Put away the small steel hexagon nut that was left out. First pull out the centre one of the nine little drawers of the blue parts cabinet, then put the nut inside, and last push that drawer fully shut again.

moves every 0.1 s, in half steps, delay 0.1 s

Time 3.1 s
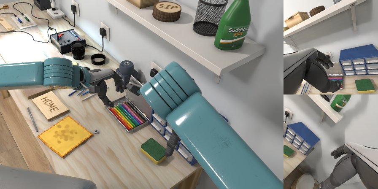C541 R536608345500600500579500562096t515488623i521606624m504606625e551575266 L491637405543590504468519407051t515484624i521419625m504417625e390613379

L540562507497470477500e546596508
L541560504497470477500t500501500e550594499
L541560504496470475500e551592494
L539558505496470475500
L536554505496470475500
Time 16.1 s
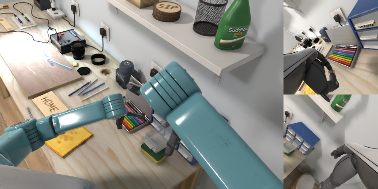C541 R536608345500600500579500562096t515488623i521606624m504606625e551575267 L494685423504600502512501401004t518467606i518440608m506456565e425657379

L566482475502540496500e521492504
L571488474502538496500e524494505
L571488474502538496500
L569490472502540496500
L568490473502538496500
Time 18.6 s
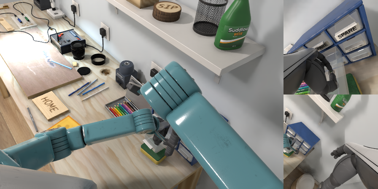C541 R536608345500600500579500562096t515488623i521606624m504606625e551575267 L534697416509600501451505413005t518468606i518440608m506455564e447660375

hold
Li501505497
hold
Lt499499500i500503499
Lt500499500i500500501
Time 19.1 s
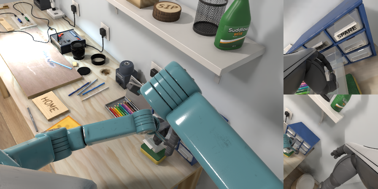C541 R536608345500600500579500562096t515488623i521606624m504606625e551575267 L534697416509600501451505413005t518468606i519441608m506455564e447660375

Lt500501500i500499500
Lt500502500i500498500
Lt500503500i500498499
Lt500503500i500497500
Li499497500m500501502
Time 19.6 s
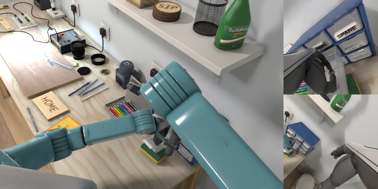C541 R536608345500600500579500562096t515488623i521606624m504606625e551575267 L534697416509600501451505413008t517470607i518438608m506455564e447660375

Lt500500499m500501505
L499494498t500499500m500500506
L495486496i500500499m500500506
L492478493m500500505
L490472493
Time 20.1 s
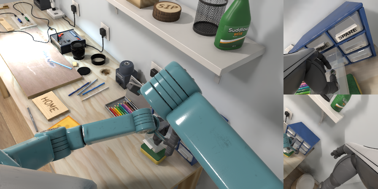C541 R536608345500600500579500562096t515488623i521606624m504606625e551575267 L534695415510600501451505413010t517471606i518436608m506456571e447660375

L488468494
L485462497m500500501
L480458493500502500500e478484514
L468450484
L453462468501508502500
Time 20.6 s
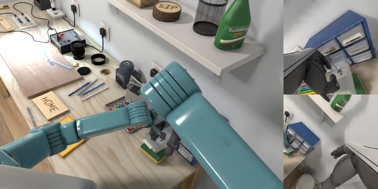C541 R536608345500600500579500562096t515488623i521606624m504606625e551575267 L529686414510600501451506413009t517470607i518436608m506457574e443657378

L439486446505516504500
L428508432509522506500
L424520424509524506500
L433536433508520504500
L452560451505514504500e435500487
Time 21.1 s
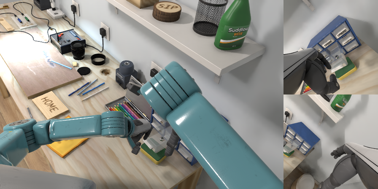C541 R536608345500600500579500562096t515488623i521606624m504606625e551575267 L512685398508599507437510423009t517470607i518436608m506457574e424657379

L474576472
L491580492
L510562507498502501500
L530532522
L545506536
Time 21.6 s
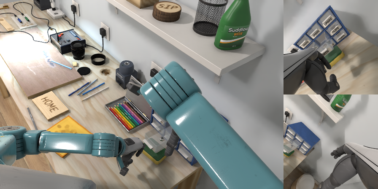C541 R536608345500600500579500562096t515488623i521606624m504606625e551575266 L509702395506600508433510426009t517470607i518436608m506457574e415660375

L553500543
L555498546
L556498547
L554500547
L549502541
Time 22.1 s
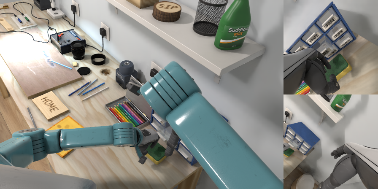C541 R536608345500600500579500562096t515488623i521606624m504606625e551575267 L523702406506600507433509426009t517470607i518436608m506457574e429662375

L537502529
L527498519
L518498514
L514498512
L512500509
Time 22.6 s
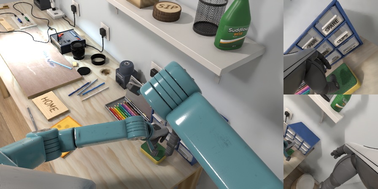C541 R536608345500600500579500562096t515488623i521606624m504606625e551575267 L531702413506600508433510426009t517470607i518436608m506457574e440661375

hold
hold
L504500502500500500500i499497501
Li499496501
hold
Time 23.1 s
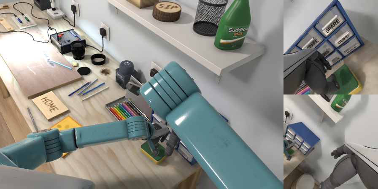C541 R536608345500600500579500562096t515488623i521606624m504606625e551575267 L532702413507599509434511426008t517470607i518438608m506457574e441661375

L501498502t500502500i499494501
L490496490t500505500i499489500
L476490478i499488500e470496507
L456474466i499494500
L447454460i500501500
L448440459i500504500
